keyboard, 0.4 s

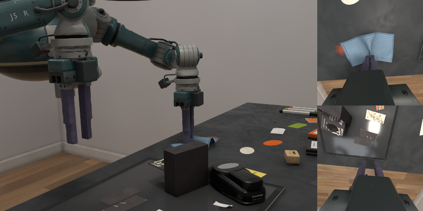R -149 172 614, 0 100 0, -57 0 -82, 24. L 73 286 936, 1 100 0, -58 0 -81, 4. Camera 300, -1 20 98, 100 3 0

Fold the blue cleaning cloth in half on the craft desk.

L> r3 s1 x4
